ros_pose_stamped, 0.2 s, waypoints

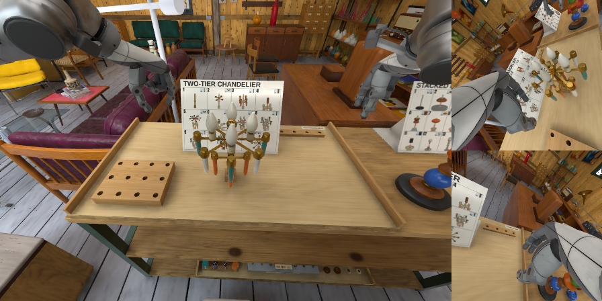R 562 -340 1113, 0 1 -100, 91 -42 0, 46, tips 13 19 134, 25 82 135, 7 82 135, -11 44 71. L 532 191 1126, 7 6 -100, -71 71 0, 24, tips 14 -23 134, 16 -79 135, 6 -46 80, -11 -44 71. Base. Camera 138 3 1332, 74 3 -67, 4 -100 0
right_pose: {position: {x: 0.5617, y: -0.3399, z: 1.1129}, orientation: {x: -0.844, y: -0.537, z: -0.001, w: 0.003}}
right_gripper: {position: 0.0464}
right_thumb: {thumb_x: 0.0134, thumb_y: 0.0194, thumb_z: 0.1343}
right_index: {index_x: 0.0254, index_y: 0.0821, index_z: 0.1352}
right_middle: {middle_x: 0.0069, middle_y: 0.0818, middle_z: 0.1350}
right_ring: {ring_x: -0.0109, ring_y: 0.0437, ring_z: 0.0710}
left_pose: {position: {x: 0.5321, y: 0.1908, z: 1.1263}, orientation: {x: -0.383, y: 0.923, z: 0.017, w: 0.043}}
left_gripper: {position: 0.0238}
left_thumb: {thumb_x: 0.0140, thumb_y: -0.0226, thumb_z: 0.1343}
left_index: {index_x: 0.0163, index_y: -0.0789, index_z: 0.1352}
left_middle: {middle_x: 0.0064, middle_y: -0.0464, middle_z: 0.0795}
left_ring: {ring_x: -0.0107, ring_y: -0.0435, ring_z: 0.0708}
base: {forward: 0.0000, left: 0.0000, turn_left: 0.000}

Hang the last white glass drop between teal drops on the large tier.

right_pose: {position: {x: 0.5619, y: -0.3408, z: 1.1125}, orientation: {x: -0.847, y: -0.531, z: -0.001, w: 0.001}}
right_gripper: {position: 0.0471}
right_thumb: {thumb_x: 0.0139, thumb_y: 0.0189, thumb_z: 0.1346}
right_index: {index_x: 0.0254, index_y: 0.0822, index_z: 0.1352}
right_middle: {middle_x: 0.0068, middle_y: 0.0812, middle_z: 0.1343}
right_ring: {ring_x: -0.0109, ring_y: 0.0433, ring_z: 0.0704}
left_pose: {position: {x: 0.5416, y: 0.2442, z: 1.1238}, orientation: {x: -0.386, y: 0.920, z: 0.026, w: 0.064}}
left_gripper: {position: 0.0239}
left_thumb: {thumb_x: 0.0140, thumb_y: -0.0223, thumb_z: 0.1335}
left_index: {index_x: 0.0170, index_y: -0.0782, index_z: 0.1352}
left_middle: {middle_x: 0.0063, middle_y: -0.0466, middle_z: 0.0798}
left_ring: {ring_x: -0.0109, ring_y: -0.0433, ring_z: 0.0709}
base: {forward: 0.0000, left: 0.0001, turn_left: 0.000}
